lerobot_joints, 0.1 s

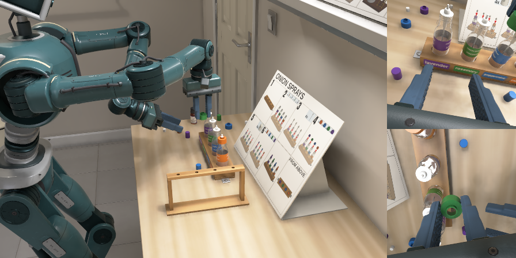R joints 97 19 -95 77 -82 89 -42, 525 -70 1013, -1 0 -100, -99 -15 1, 26. L joints 94 6 -122 119 -156 94 -53, 452 1 950, 88 -1 -48, -1 -100 0, 49. Torso joints 413. Base. Camera 301 -1313 1575, 14 89 -44, 98 -17 -4
{"right_j1.pos": 97.3, "right_j2.pos": 19.1, "right_j3.pos": -95.3, "right_j4.pos": 76.7, "right_j5.pos": -82.3, "right_j6.pos": 88.9, "right_j7.pos": -41.5, "right_grip.pos": 23, "left_j1.pos": 94.3, "left_j2.pos": 6.5, "left_j3.pos": -121.8, "left_j4.pos": 119.1, "left_j5.pos": -155.7, "left_j6.pos": 94.4, "left_j7.pos": -53.0, "left_grip.pos": 45, "t1.pos": 413.1, "forward.pos": 0.0, "left.pos": 0.0, "turn_left.pos": 0.0}

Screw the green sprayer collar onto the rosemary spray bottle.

{"right_j1.pos": 96.7, "right_j2.pos": 11.7, "right_j3.pos": -94.2, "right_j4.pos": 64.0, "right_j5.pos": -82.6, "right_j6.pos": 90.3, "right_j7.pos": -63.2, "right_grip.pos": 0, "left_j1.pos": 94.3, "left_j2.pos": 6.4, "left_j3.pos": -121.8, "left_j4.pos": 119.1, "left_j5.pos": -155.7, "left_j6.pos": 94.4, "left_j7.pos": -53.0, "left_grip.pos": 45, "t1.pos": 413.1, "forward.pos": 0.0, "left.pos": 0.2, "turn_left.pos": 0.0}
